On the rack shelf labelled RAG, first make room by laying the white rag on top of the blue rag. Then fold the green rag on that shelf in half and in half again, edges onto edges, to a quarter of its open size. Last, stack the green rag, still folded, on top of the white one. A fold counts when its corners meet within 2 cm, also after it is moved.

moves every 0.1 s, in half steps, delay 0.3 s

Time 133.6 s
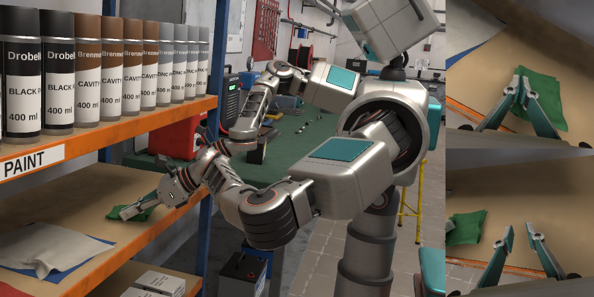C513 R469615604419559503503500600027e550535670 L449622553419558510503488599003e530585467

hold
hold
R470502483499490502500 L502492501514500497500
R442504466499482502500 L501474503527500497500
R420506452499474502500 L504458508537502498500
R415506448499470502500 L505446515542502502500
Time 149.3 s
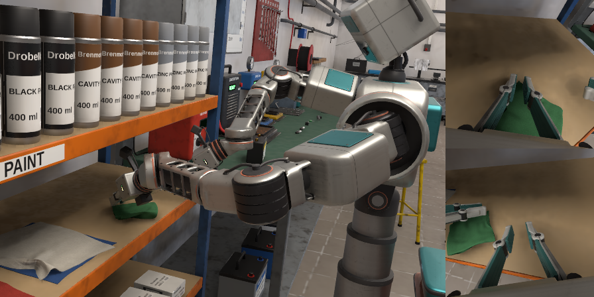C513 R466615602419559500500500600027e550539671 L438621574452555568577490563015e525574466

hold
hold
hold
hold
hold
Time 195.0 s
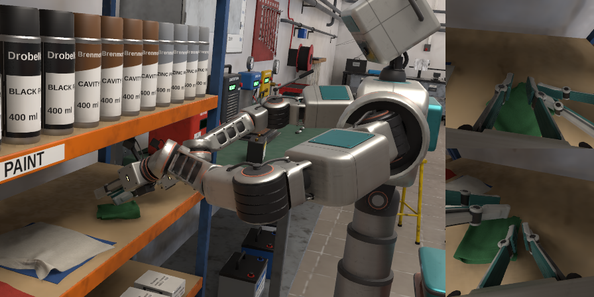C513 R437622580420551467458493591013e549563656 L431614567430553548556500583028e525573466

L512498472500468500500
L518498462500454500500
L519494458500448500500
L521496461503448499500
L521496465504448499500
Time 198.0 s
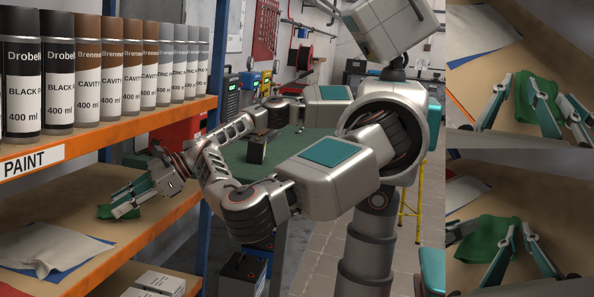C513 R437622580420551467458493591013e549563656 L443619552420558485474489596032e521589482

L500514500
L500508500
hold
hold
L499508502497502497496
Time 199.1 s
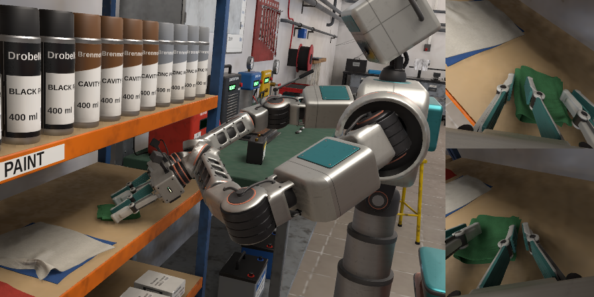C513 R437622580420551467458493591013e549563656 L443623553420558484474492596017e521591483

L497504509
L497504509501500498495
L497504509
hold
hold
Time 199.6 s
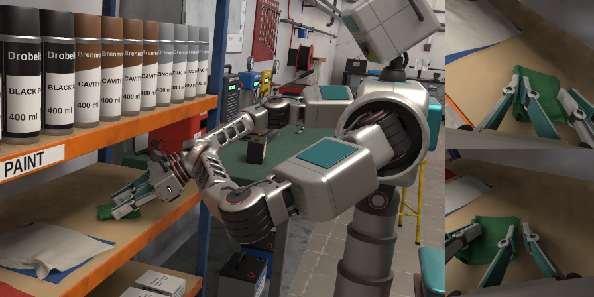C513 R437622580420551467458493591013e549563656 L442623555420558483474492596003e520591486

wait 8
R499498502
R499492502
R502484507
R505478515499504497500
R513472528494510494500
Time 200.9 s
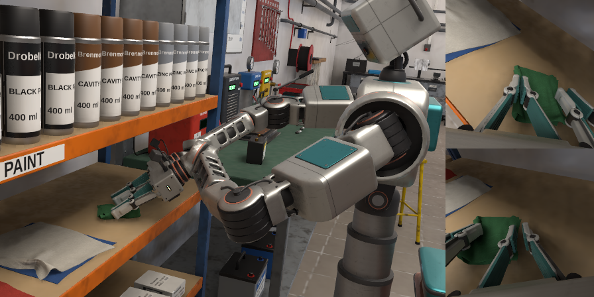C513 R437622580420551467458493591013e549563656 L442623556421558483474492596003e520592487

R524472540490516492504
R540476549490522492500
R552480551494524494509e502464560
R563486549498526495500e505460555
R567488550499528496505e505454544
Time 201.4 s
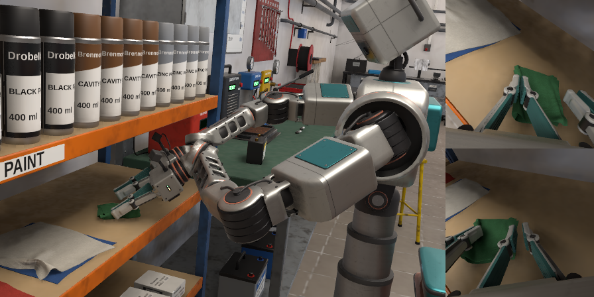C513 R439618584420552469462496592013e548559661 L442623556421558483474492596003e520592487

R571492549500528494500e504458536
R568492548502528494500
R549496535501520496500
R527498518
hold
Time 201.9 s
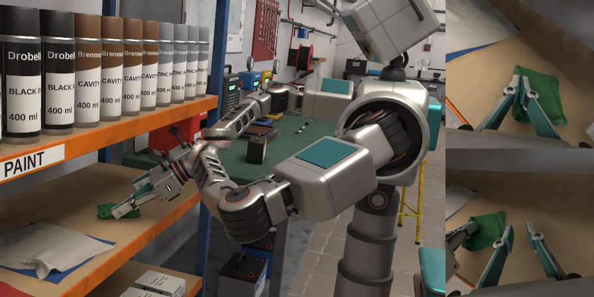C513 R451615594418554482479500598027e549552672 L442623556421559483474492596003e520592487

hold
hold
R500500500
L501494492504502501500
L505476481512504507500
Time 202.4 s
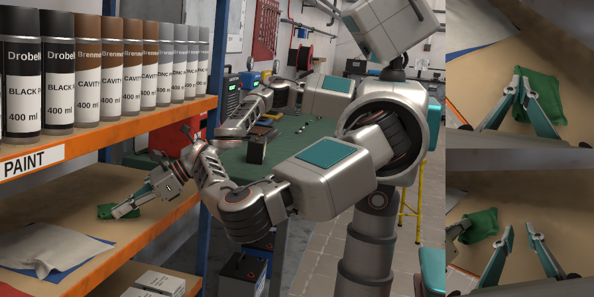C513 R457614598418556489487500599027e550548674 L442623556421558483474492596003e520592487

L506460466519510511500
L508452454525516513500
L508456450526526511500
L506464449522534510500
L501470449514540507500
L499476451507544505500
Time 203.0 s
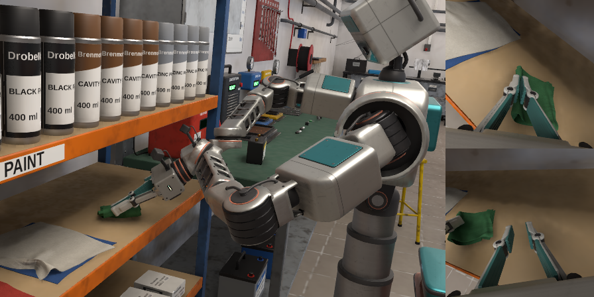C513 R457614598418556490487500599027e550548674 L443618552418556491478483596003e523588477

L494482451503546503500
L492488452501546503500
L485492452502546501500
L484494451502546501500
L478492449502544501500
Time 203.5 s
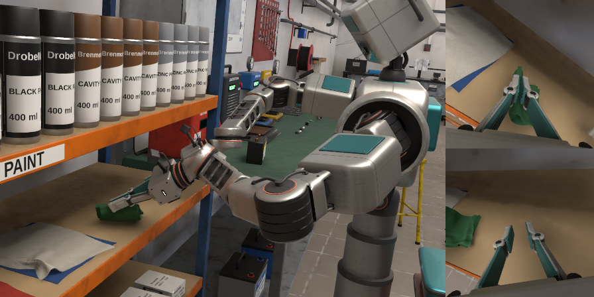C513 R457614598418556489487500599027e550548674 L443613541416552518504473596003e537575455

L472492449502538501500
L464492447502532501500
L468492454501522503500e507472492
L477494470501514503500
hold
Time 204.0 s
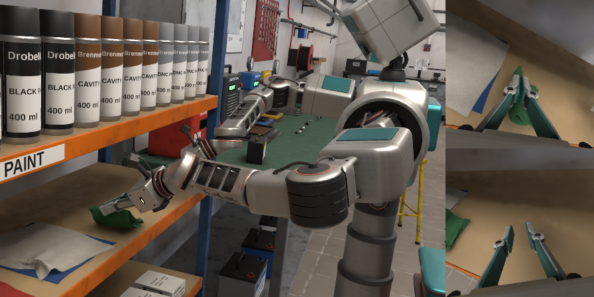C513 R457614598418556490487500599027e550548674 L440612532426552543533473590003e547564444

hold
hold
hold
L500500500
L498500495
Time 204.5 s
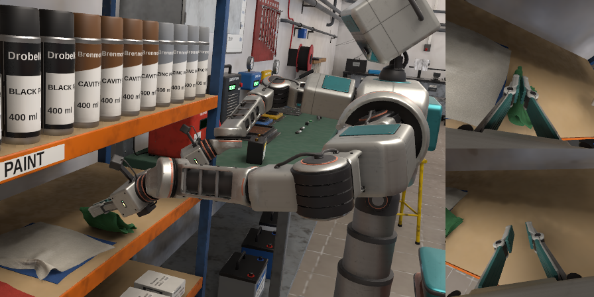C513 R457614598418556490487500599027e550548674 L436611526430551550542472586003e548561443

L481498472
L460498445500498500500
L446498425500494500500
L441498417500486500500
L446496421500474500500
L453498425500466500500
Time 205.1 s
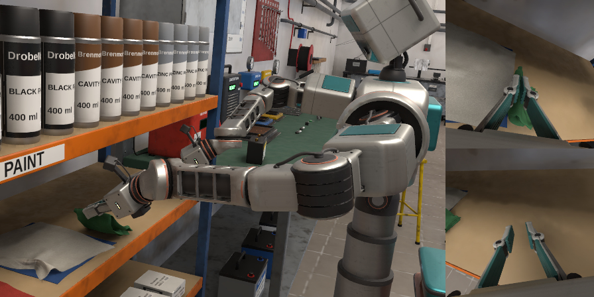C513 R457614598418556490487500599027e550548674 L432611521430551550542472587003e548561443

L463500433503462499500
L468504435508462496500
L473514439512468491500
L477524441512474490500
L481532448512484490500
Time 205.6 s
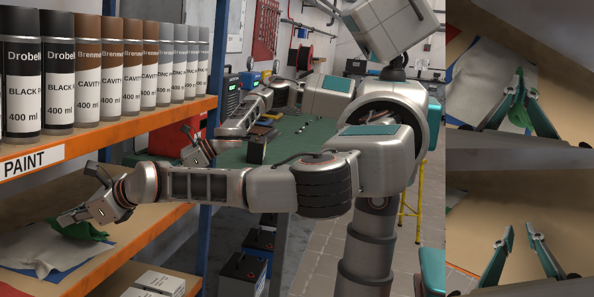C513 R457614598418556490487500599027e550548674 L423611506422551537525471592003e547561444

L483534453510492491500
L485532460510498491500
L487528465509500493500
L491518478
L496510488
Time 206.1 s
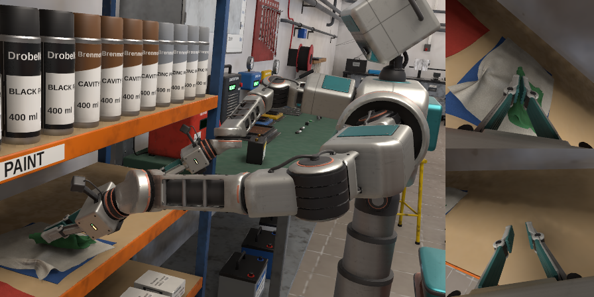C513 R457614598418556490487500599027e550548674 L418616495421554530510463592003e546562444

hold
L499502497
hold
hold
hold
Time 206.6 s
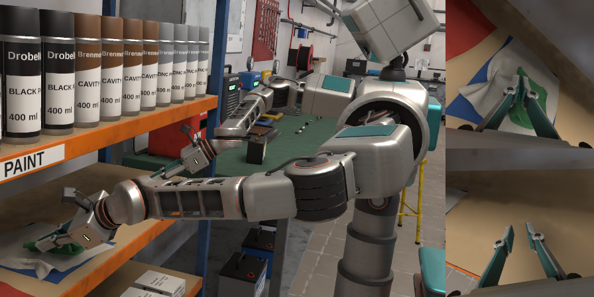C513 R457614598418556490487500599027e550548674 L417619491423555532509459591003e545563445

R517496495500500500504 L501496496500502500511
R534494489501500498508 L500494494500502500524
R548490485 L500490489
R554488481501502498511 L500486487
R554488481499502497500e502460490 L499472485497498503500e504496495
R554488481499502497504e502448484 L507458481491496507535e518480485
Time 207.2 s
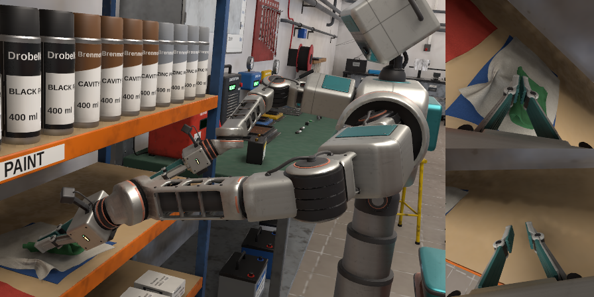C513 R459614598418556490487500599027e550547675 L417619491423555533509459591003e546563445

R553488483e504450484 L533458480483498513500
R553490483501500496504e503462486 L565466479472500518538
R552490485e502472488 L588478481467504522500
R549490484501500496504e503476492 L597484484464504523512
R549488484e502478488 L605486485461506524500
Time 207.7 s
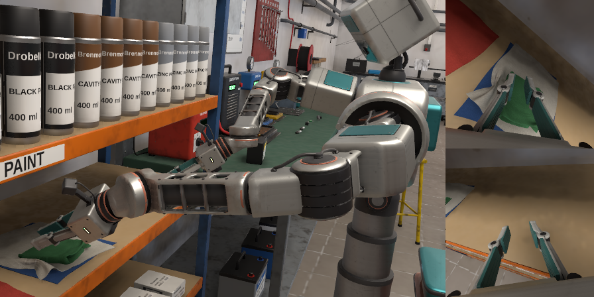C513 R470611594418557490488500599042e550540673 L418613488421554530510463593034e548560443

R551490482e503474486 L609484486460506524500
R543492486e502480488 L591486489467504520500
L558488493480504514500
hold
hold
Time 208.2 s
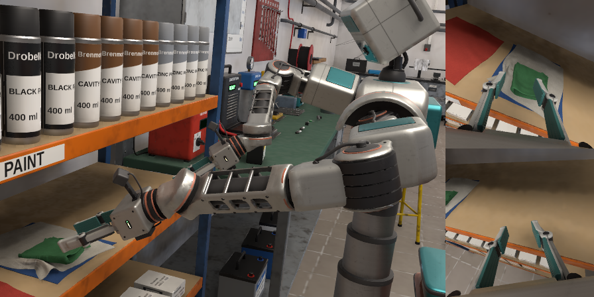C513 R480609591419558490488500599050e551535671 L437610484414547518515490598060e565552435

hold
hold
hold
R500500500
hold
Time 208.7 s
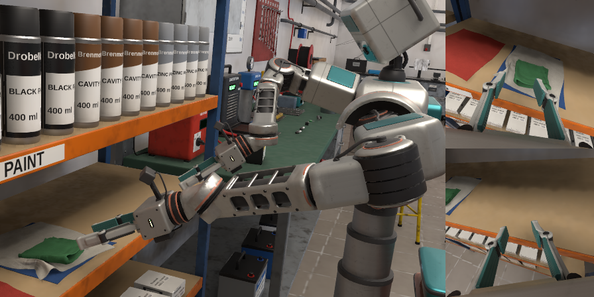C513 R483609590419558490488500599050e551533670 L445608483411544516517500598060e571549433

hold
hold
hold
hold
hold
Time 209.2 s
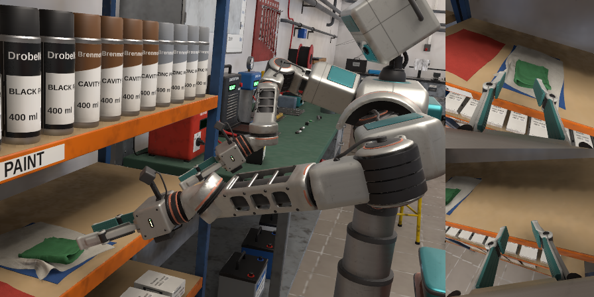C513 R484609590419558490488500599050e551533670 L445608483411544516518500598060e571549433

hold
hold
hold
hold
